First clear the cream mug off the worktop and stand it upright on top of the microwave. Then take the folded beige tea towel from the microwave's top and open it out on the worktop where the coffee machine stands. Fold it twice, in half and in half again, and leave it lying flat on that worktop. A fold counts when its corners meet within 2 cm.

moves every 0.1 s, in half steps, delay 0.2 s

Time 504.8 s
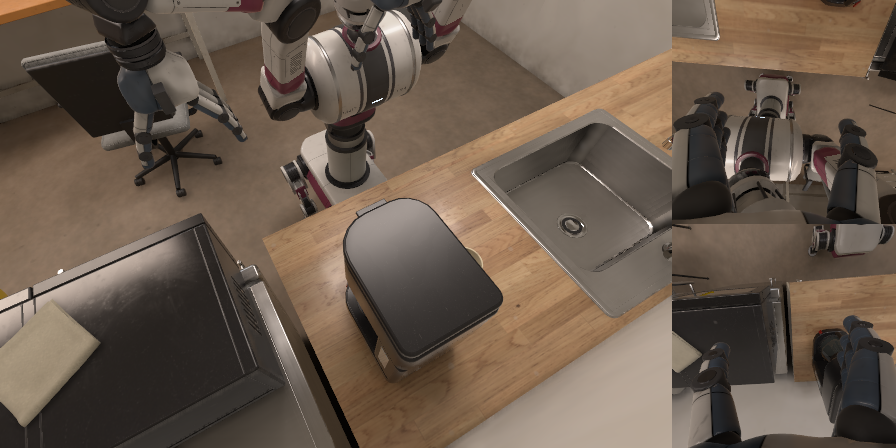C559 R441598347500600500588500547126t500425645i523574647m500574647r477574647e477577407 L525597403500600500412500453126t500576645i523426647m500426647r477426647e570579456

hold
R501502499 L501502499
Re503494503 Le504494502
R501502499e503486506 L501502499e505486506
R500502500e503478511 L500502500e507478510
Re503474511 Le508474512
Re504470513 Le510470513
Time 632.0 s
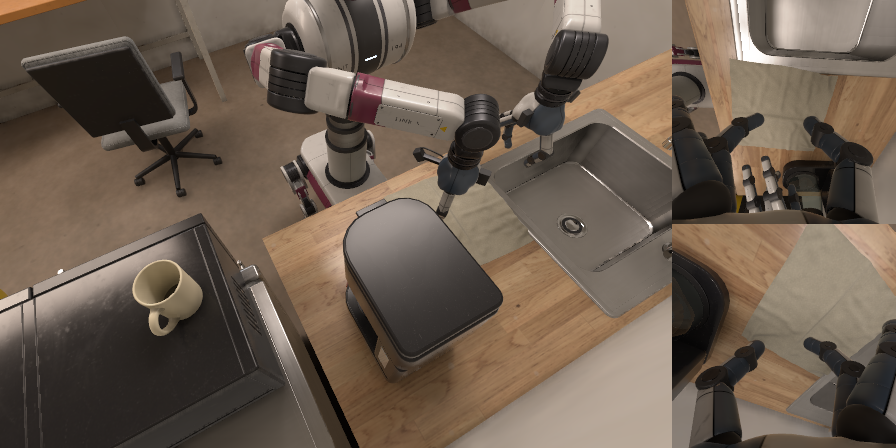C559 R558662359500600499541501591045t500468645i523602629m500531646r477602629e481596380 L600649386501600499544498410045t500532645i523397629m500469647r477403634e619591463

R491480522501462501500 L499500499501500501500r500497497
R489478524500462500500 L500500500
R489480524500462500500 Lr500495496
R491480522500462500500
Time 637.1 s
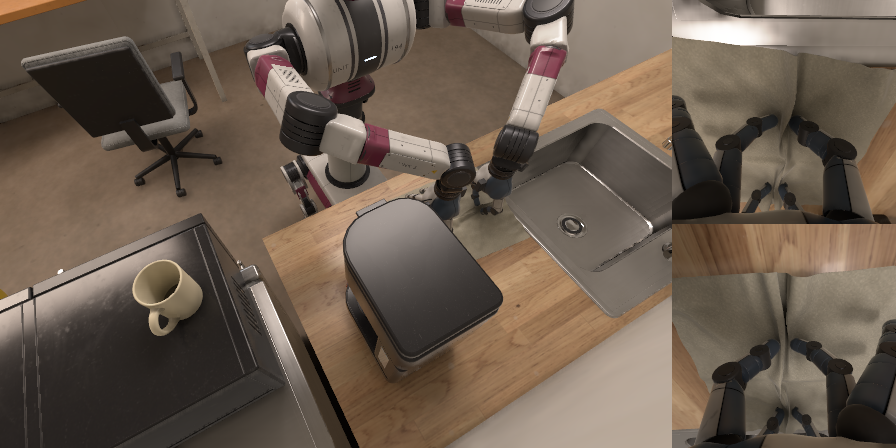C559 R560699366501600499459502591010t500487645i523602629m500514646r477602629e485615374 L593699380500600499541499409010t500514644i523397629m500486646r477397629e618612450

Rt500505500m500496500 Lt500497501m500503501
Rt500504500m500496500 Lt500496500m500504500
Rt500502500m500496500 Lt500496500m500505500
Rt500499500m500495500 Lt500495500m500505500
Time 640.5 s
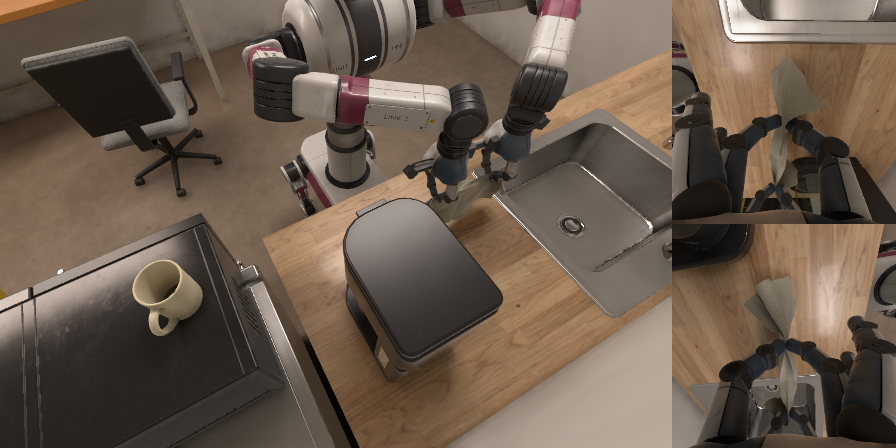C559 R553661363501600499459501591000t500492645i523577645m500509646r477577645e475597377 L587660378500600499541499409000t500509645i523414642m500491646r477422645e612595453

hold
hold
hold
hold
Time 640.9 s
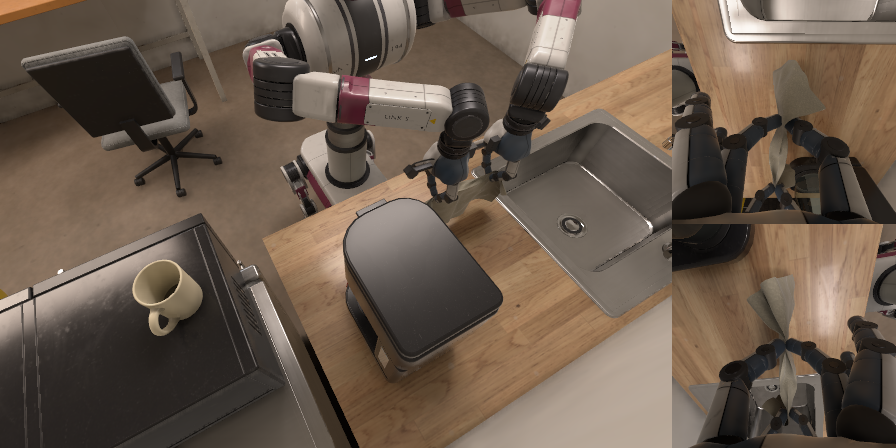C559 R553661363500600499459501591000t500492645i523577645m500509646r477577645e475597377 L587661377500600499541500409000t500509645i523414642m500491646r477422645e612595453

R499500499
hold
L500500500
hold
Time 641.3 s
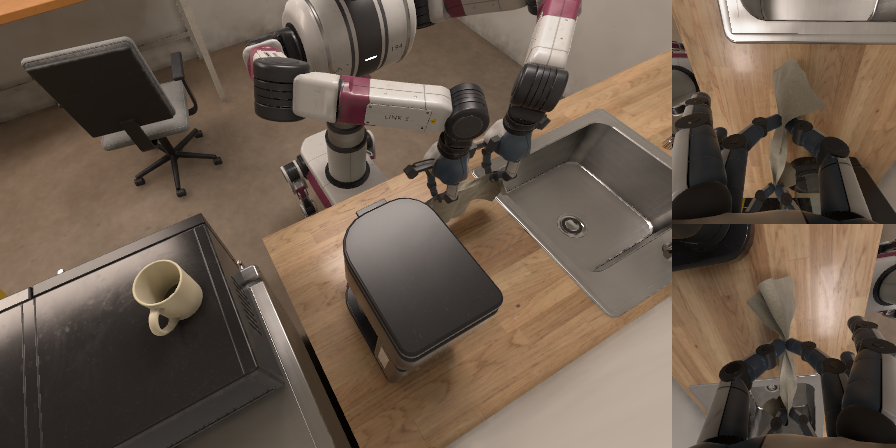C559 R553661363500600499459501591000t500492645i523577645m500509646r477577645e475597377 L587661377500600499541500409000t500509645i523414642m500491646r477422645e612595453

hold
hold
hold
hold
hold
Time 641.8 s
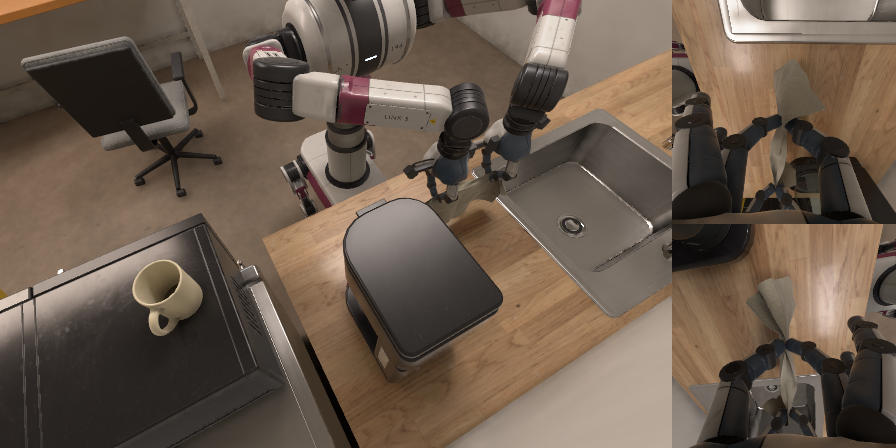C559 R553661363500600499459501591000t500492645i523577645m500509646r477577645e475597377 L587661377500600499541500409000t500509645i523414642m500491646r477422645e612595453

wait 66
R498514504497508497500 L498514504496486498500
R497530508493516496500 L497530508492474497500
R494536514492518494500 L494536514490470495500
R491538520490518493500 L491538520490470495500
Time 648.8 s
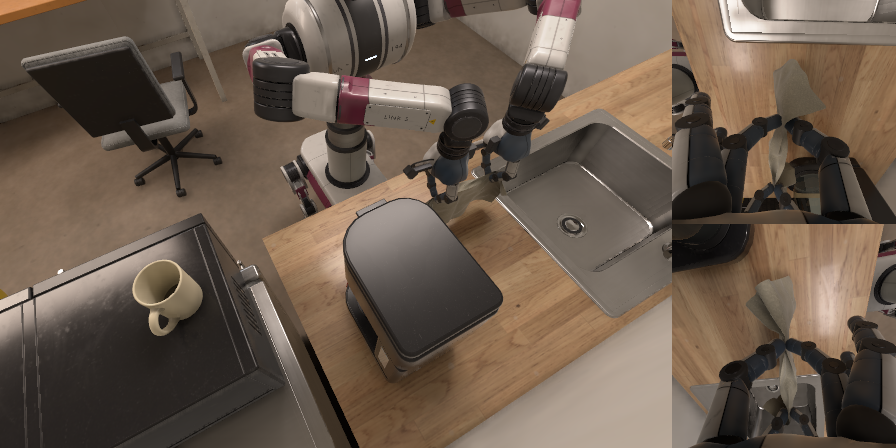C559 R553662363501600498461502592000t500492645i523577645m500509646r477577645e474597377 L587662378500600498544498410000t500509645i523414642m500491646r477422645e612595453

R486540529490516493500e479498495 L486540529487472495500
R482540539490514493500e477496497 L482540539486476497500
R480538543490512493500e480492499 L480538543489480497500
R480538543492510494500e487492501 L480538543492486497500
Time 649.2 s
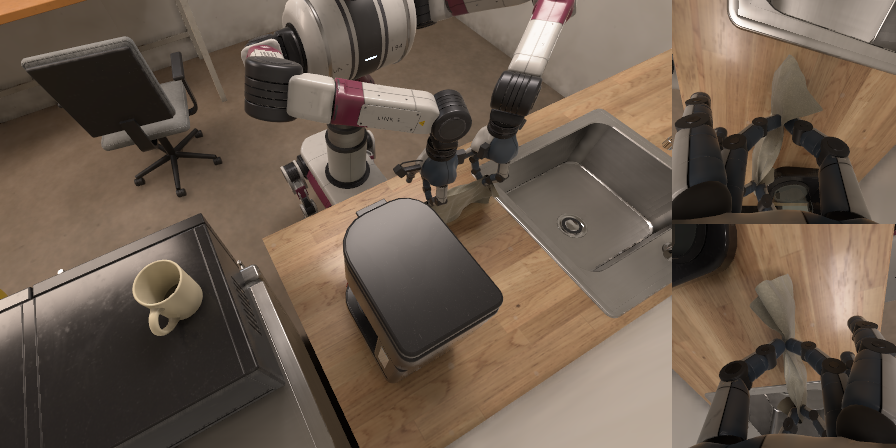C559 R552669367504600492472509596000t500493645i523577645m500509646r477577645e471597376 L586669381504600492561491421000t500509645i523414642m500491646r477422645e615593457

R479538542494502497500e494498500 L482538542494498497500
R480540543497492500500 L480540543499510499500
R482540542500490503500 L480540543501516499500e511514503
R480540540500490503500 L482540542503518497500
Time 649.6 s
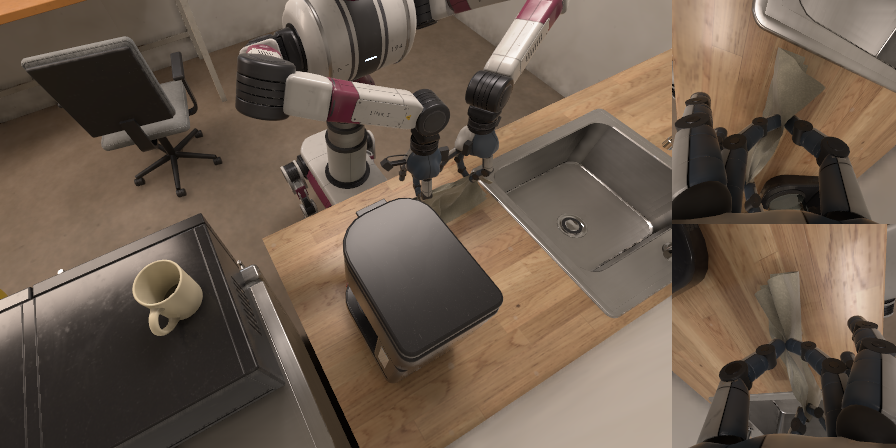C559 R547679377508598484480518596000t500493645i523577645m500509646r477577645e468595376 L581679391509598484569482430000t500509645i523414642m500492646r477422645e617590461

R480540540500488503500 L482540542503518497500
R482536539501490501500 L482536539501518499500
R488522525500494500500 L488522525
R497508508
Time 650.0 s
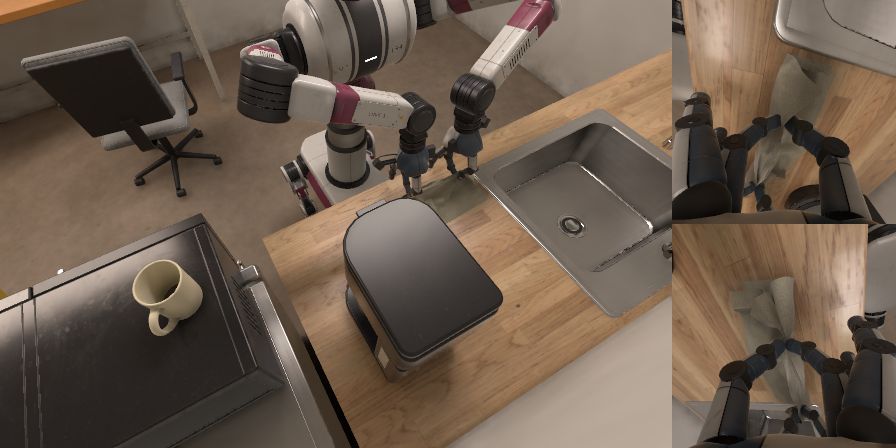C559 R544686384508598484473518595000t500493645i523577645m500509646r477577645e469596376 L578686399509598484561482423000t500509645i523414642m500491646r477422645e618593462

hold
R500500500501500501500
hold
hold
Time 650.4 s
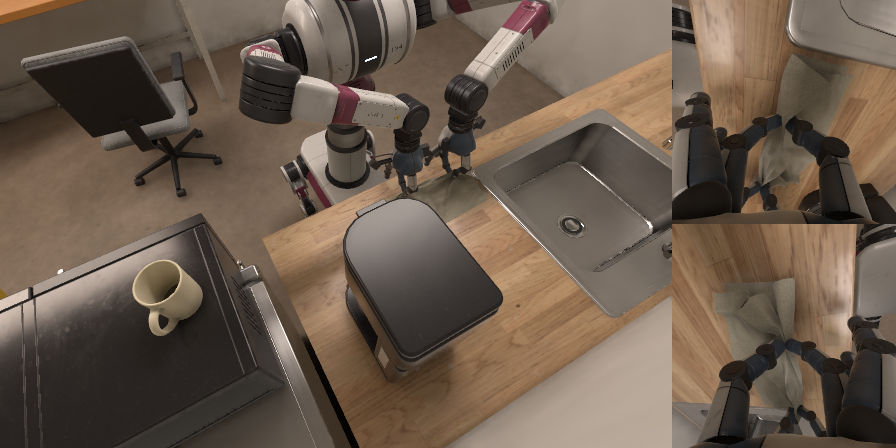C559 R542690389509598484470518593000t500493645i523577645m500509646r477577645e470597376 L576690403508598484556482419000t500509645i523414642m500491646r477422645e619593462

hold
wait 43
R497514508511500506500 L497514508513500505500
R494526517522500512500 L493528515524502511500
R493532515521498510500e502538484 L491532517522504512500
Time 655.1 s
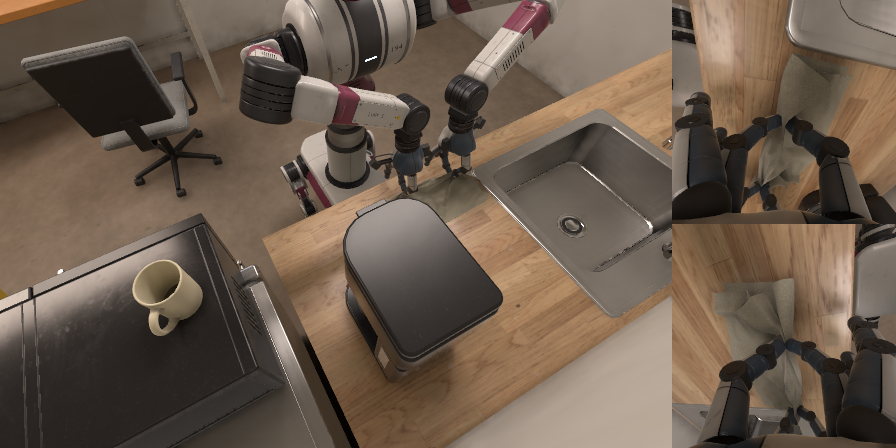C559 R542690389508598484469518594000t500493645i523577645m500509646r477577645e470597376 L576690403508598484556482419000t500509645i523414642m500491646r477422645e619593462

R494528514514496506500m500481491r500501500 L493528515514504509500i500499499
R493518513507498504500t500505497i500507497m500490495r500507497 L494518514507504504500t500494496i500495497m500511494r500493497
R495510510503498503500t500489500i500514492m500506499r500517491 L497510508t500509500i500488492m500494499r500484491
R497506506t500479500i500521487m500517500r500519488 L498506504501502501500t500520500i500487490m500482500r500481489
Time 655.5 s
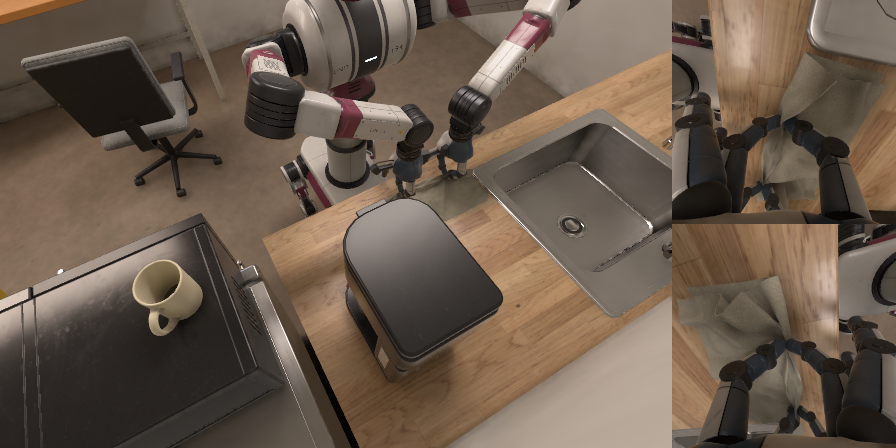C559 R540696393502600498467503594000t500493645i523577645m500509646r477577645e471603373 L574696407501600498555498416000t500509645i523414642m500491646r477422645e620599459

R498504504t500477500m500520500r500517488 L497504503t500522501i500492494m500479501r500485490
Rt500484500i500511492m500516501r500511492 Lt500516500i500495495m500484501r500489491
R499500501t500492500i500507495m500507500r500507494 L500500503r500493494
R499500501 L500500503i500496497m500498500
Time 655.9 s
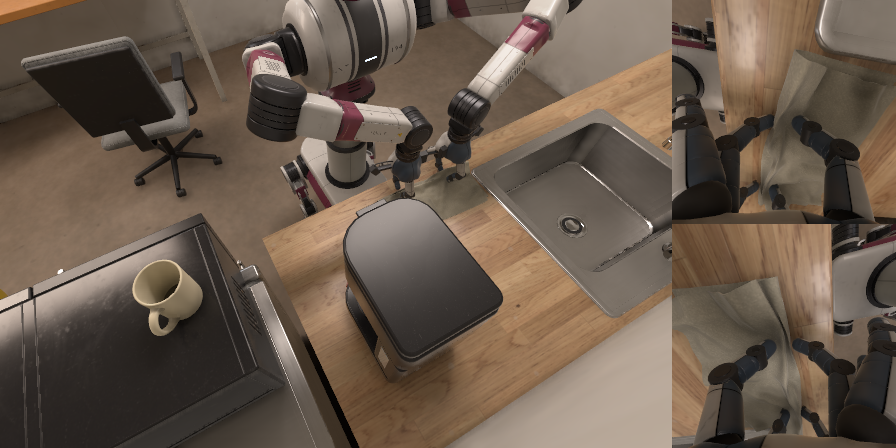C559 R539698394500600499466501594025t500478645i523596634m500521646r477596635e471604373 L573698408500600500553500415025t500522645i523404635m500479646r477405635e620600459

Lt500501500
R500500503r500504497 L499500501
Rr500504496 Li500496496
L499500501i500496496
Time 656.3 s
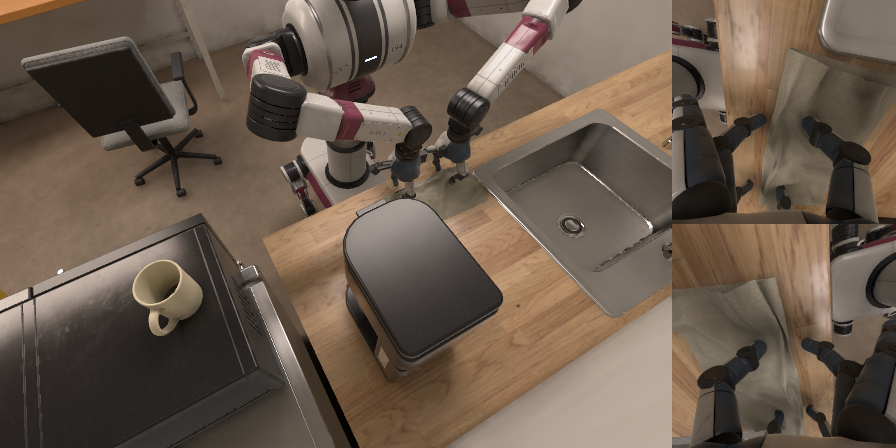C559 R539698394500600499466501594040t500471645i523602629m500528646r477599632e471604373 L573698409500600500553500415040t500530645i523403634m500472647r477398629e621600459

Rr500501499
hold
hold
R500464500 L500464500
R499430499 L503428500
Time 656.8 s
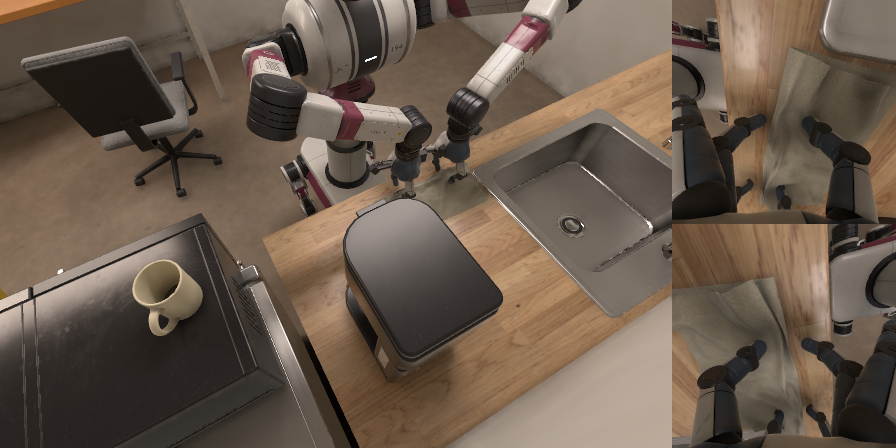C559 R539698395500600499466501594040t500470645i523603629m500528646r477603629e471604373 L573698409500600500553500415040t500530645i523402633m500472647r477398629e620600459

R500412492500504500500e473464509 L510412496
R505412479501510501500 L519412488
R514418457501512501500 L538420473501498499500
R519426441501510501500 L553428463
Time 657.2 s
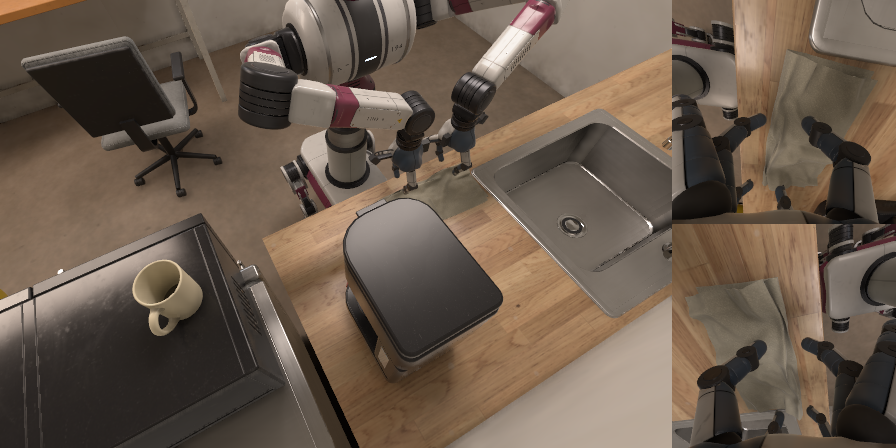C559 R539686394501600499468501595040t500470645i523603629m500528646r477603629e468598375 L574685409500600499553499415040t500530645i523402633m500472647r477398629e621594464

R519436430500510500500 L563436456
R518446428500508500500e500500500 L563446456501498501500
R511468454500504500500 L540468473
R505490485500502500500
